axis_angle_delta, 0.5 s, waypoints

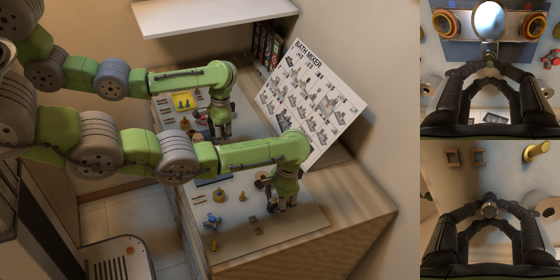R 658 -217 38, 0 0 -100, 0 100 0, 24, tips 18 -20 146, 18 20 146, -18 5 142, -18 -6 142. L 563 55 94, 0 0 -100, 0 100 0, 8, tips 19 12 146, 18 -13 146, -18 -5 146, -18 6 145. Base. Camera 280 -682 896, 22 66 -72, 95 -32 0

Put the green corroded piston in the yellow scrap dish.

right position: 0.0 0.0 -0.1; rotation: 0.21 -0.89 -0.41 0.1; gripper: 0.9; thumb: 0.0 1.7 -0.7; index: 0.0 -2.5 -1.0; middle: 0.0 -0.9 -0.5; ring: 0.0 0.9 -0.5
left position: -0.4 3.0 5.6; rotation: 0.02 -0.15 0.99 8.5; gripper: 0.0; thumb: 0.0 -1.3 -0.6; index: 0.0 2.0 -0.9; middle: 0.0 1.8 -0.9; ring: 0.0 -1.8 -0.9
base: 0.0 0.0 0.0
